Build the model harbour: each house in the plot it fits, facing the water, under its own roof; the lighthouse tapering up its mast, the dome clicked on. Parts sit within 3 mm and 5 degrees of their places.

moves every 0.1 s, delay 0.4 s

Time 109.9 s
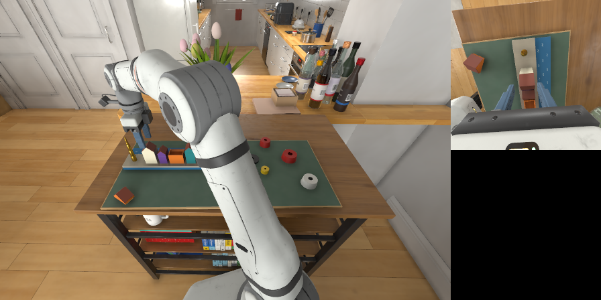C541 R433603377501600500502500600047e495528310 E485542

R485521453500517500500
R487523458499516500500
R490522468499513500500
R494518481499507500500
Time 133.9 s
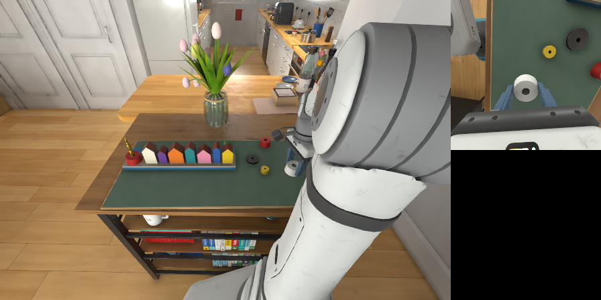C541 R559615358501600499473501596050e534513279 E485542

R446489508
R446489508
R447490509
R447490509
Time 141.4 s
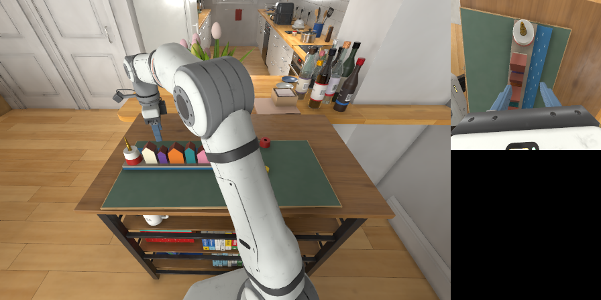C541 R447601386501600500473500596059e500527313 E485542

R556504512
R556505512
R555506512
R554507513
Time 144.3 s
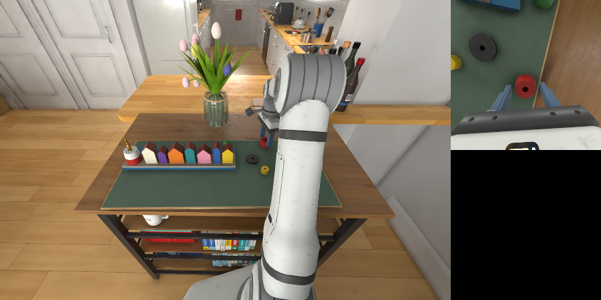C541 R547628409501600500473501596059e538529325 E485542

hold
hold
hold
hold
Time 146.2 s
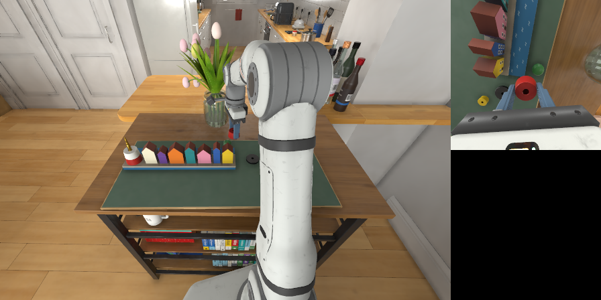C541 R510611400502600500473500596044e524522313 E485542

R446488488
R446488488
R446488488
R446489488
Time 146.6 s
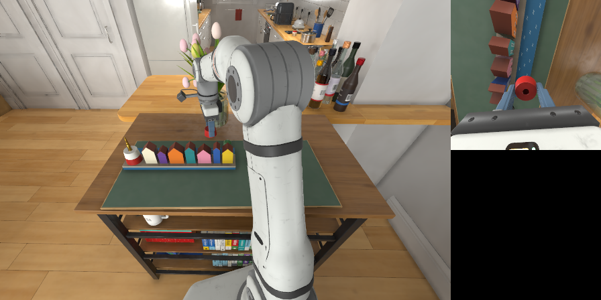C541 R490606396502600500473500596044e517522311 E485542

R445489488
R445490488
R445490488
R445491488
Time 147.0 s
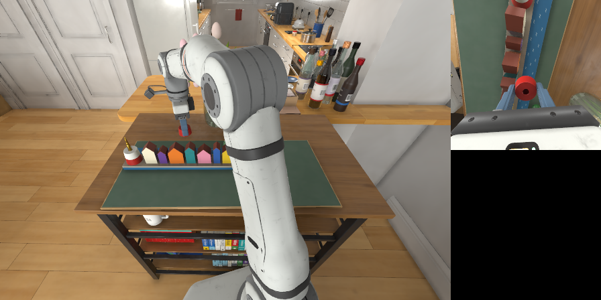C541 R464600390502600500474500596044e509524311 E485542

R446493488
R451496489
R459498490
R473502494
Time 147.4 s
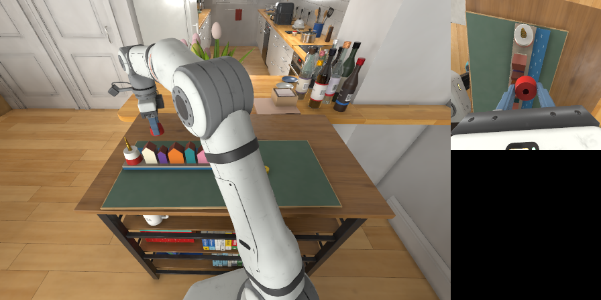C541 R440595385502600500474500596044e498528313 E485542

R486505497
R496504499
R499501499
hold
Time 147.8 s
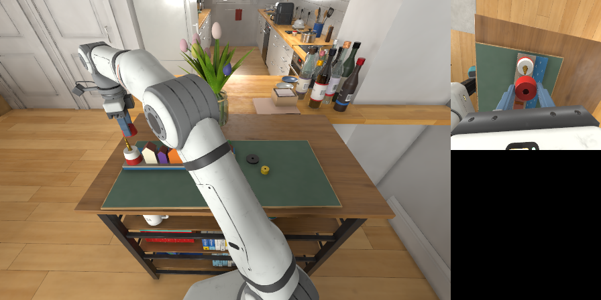C541 R420593380502600501474500596044e486536315 E485542

hold
R500503501
R500507500
R500513500
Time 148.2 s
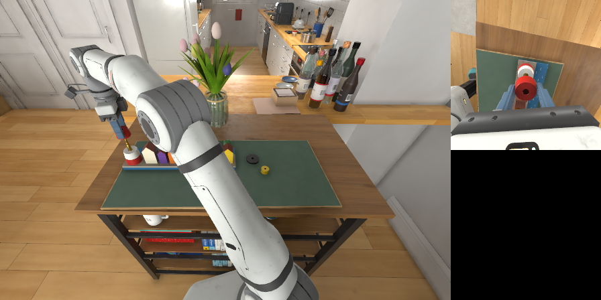C541 R416595379501600500474500596044e483537316 E485542

R501517500
R501516500
R500512500
R500506500
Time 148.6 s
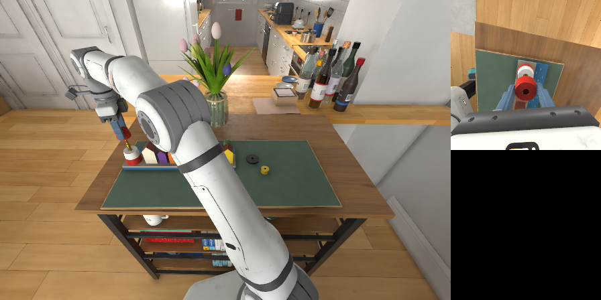C541 R416596379501600501474500596044e483537316 E485542

hold
hold
hold
hold
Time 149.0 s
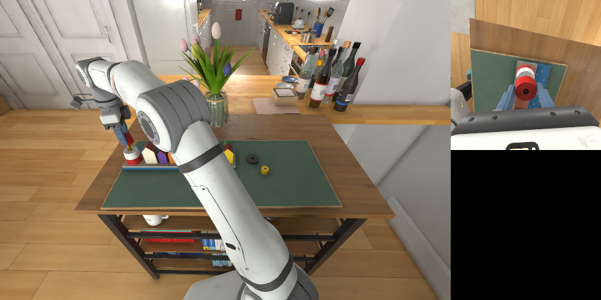C541 R416602379501600501474500596044e483538316 E485542

R500502499
R500504499
R500505499
R500505500
R500505500
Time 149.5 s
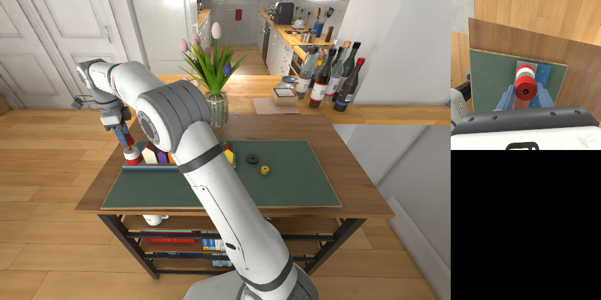C541 R416603379501600501474500596044e483538316 E485542

R500505500
R500505500
R500505500
R500505500
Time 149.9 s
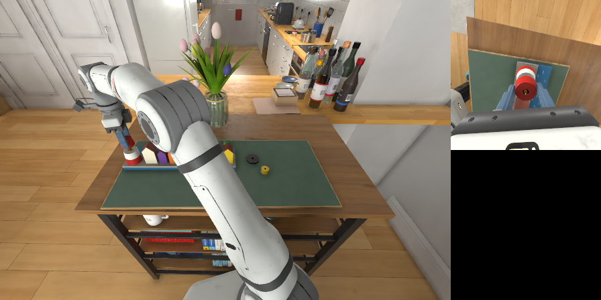C541 R416605379501600501474500596044e483538316 E485542

R500505500
R500506500
R500506500
R500505500
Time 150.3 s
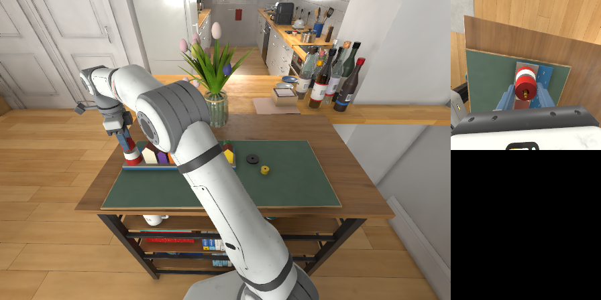C541 R416608379501600500474500596044e483538316 E485542

R500505500
hold
hold
hold
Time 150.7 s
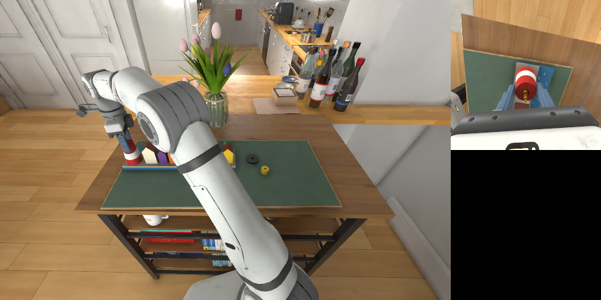C541 R416610379501600500474500596044e483538316 E485542

R500500500500500500514
R500500500500500500512
hold
hold
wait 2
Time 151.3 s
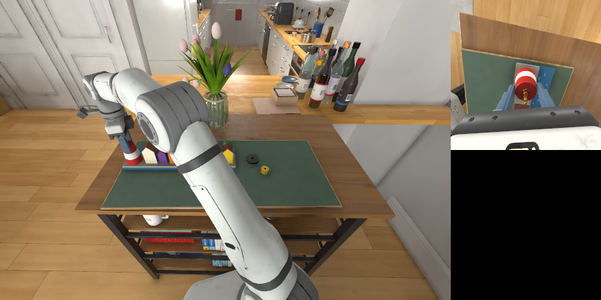C541 R416611379501600501473500596044e482538316 E485542

R500495499
R500486499
R504479500
R511478501
R524481501500500500509
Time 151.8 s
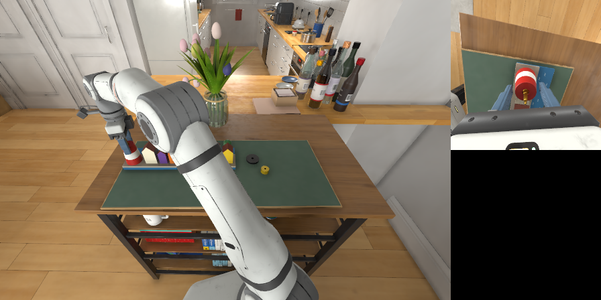C541 R416611379501600500473500596056e482538316 E485542

R541486501
R552490502
R556493503
R556496503
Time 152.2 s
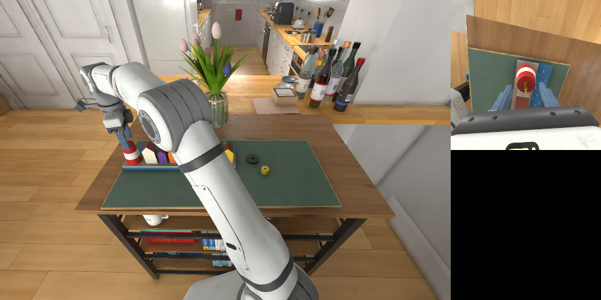C541 R418604379501600501474500596056e484536315 E485542

R556497502
R556498502
R556500502
R556501503
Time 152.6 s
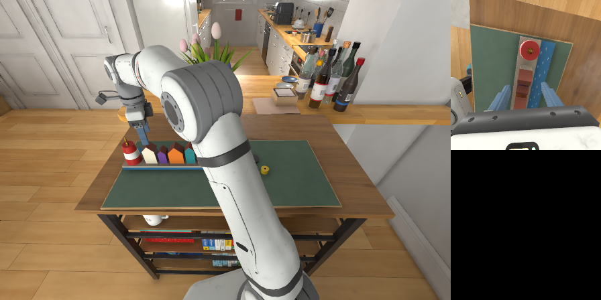C541 R437600380501600500473500596065e497527310 E485542

R556502503
R556504502
R556505502
R556507503
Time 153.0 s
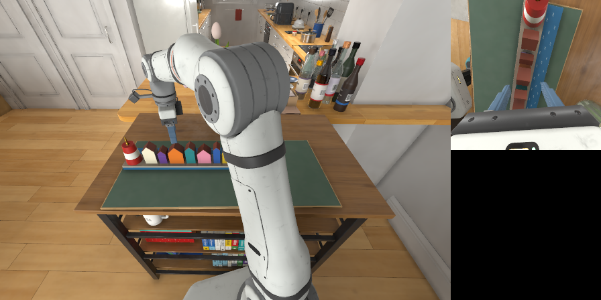C541 R461599381501600500473500596065e510521305 E485542

R556509503
R555511502
R554513502
R553517503
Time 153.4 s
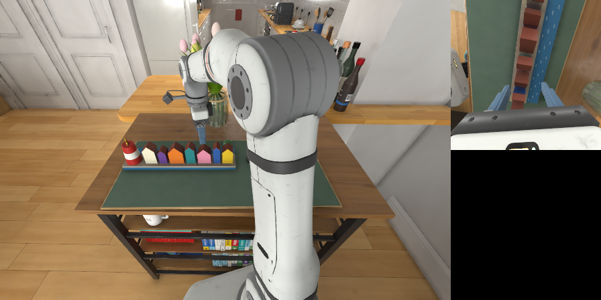C541 R485601382501600500473500596065e520517300 E485542

R551521503
R545527502
R537533502
R525532502
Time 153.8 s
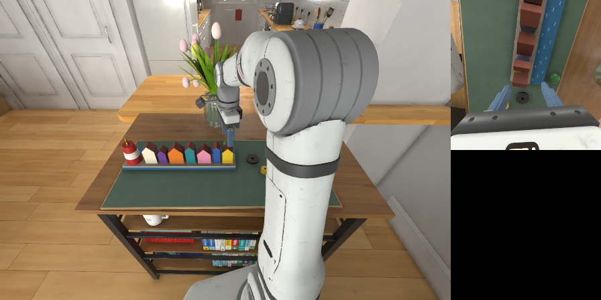C541 R509606383500600500473500596065e526516298 E485542

R512525501
R504515499
hold
hold
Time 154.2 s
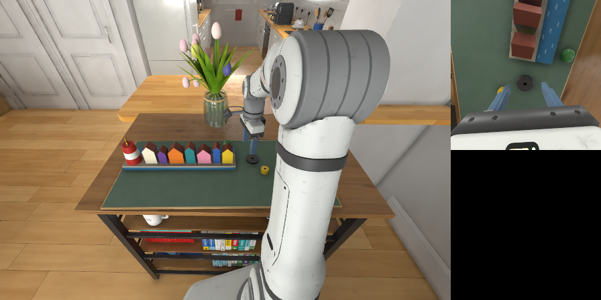C541 R528617384500600500473500596065e531517301 E485542

hold
hold
R500508501
R500516501
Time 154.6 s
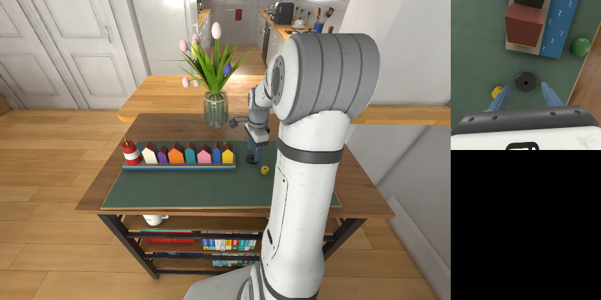C541 R531624384501600500473501596065e532518305 E485542

R500517500
R500513500500500500478
R500508500
hold
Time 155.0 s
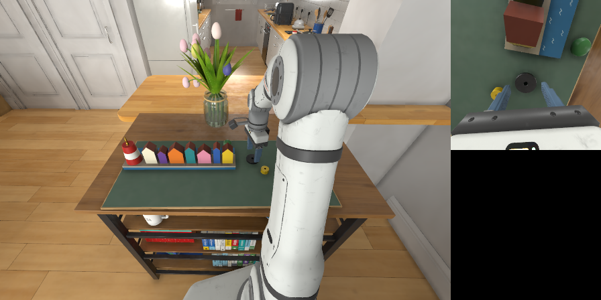C541 R531626385501600500473501596065e531518305 E485542

hold
hold
hold
hold
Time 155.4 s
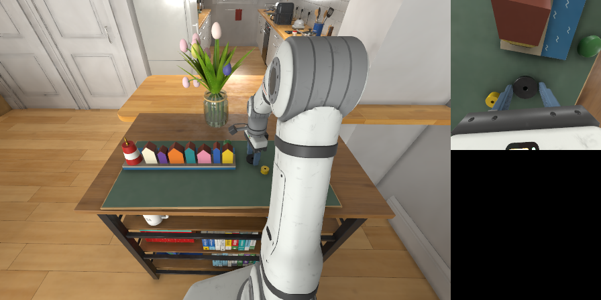C541 R531631385501600500473501596051e531520308 E485542

R500491500500500500490
R499479500
R495464499
R488455499
R475455498
R463461498
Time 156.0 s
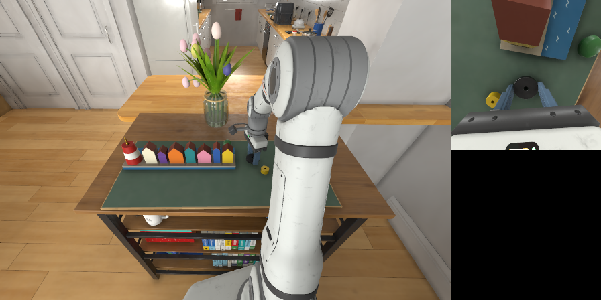C541 R531630385501600500473501596050e531519308 E485542

R454469498
R450475498
R448479498
R447482498
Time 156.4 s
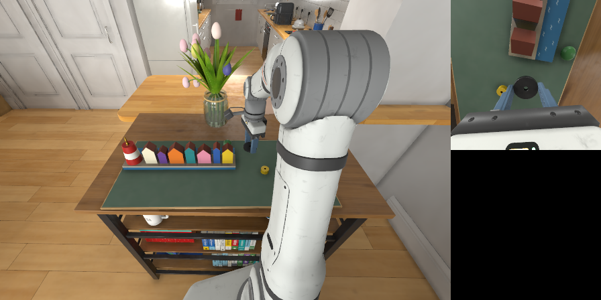C541 R528615385501600500473500596050e530517300 E485542

R446486498
R445488497
R445490497
R444491498
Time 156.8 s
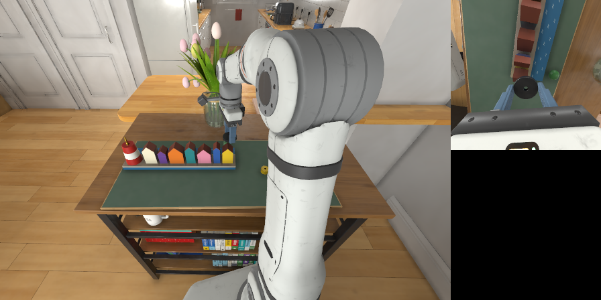C541 R505601383502600500473500596050e525516297 E485542

R444492498
R444494497
R444495497
R444496498
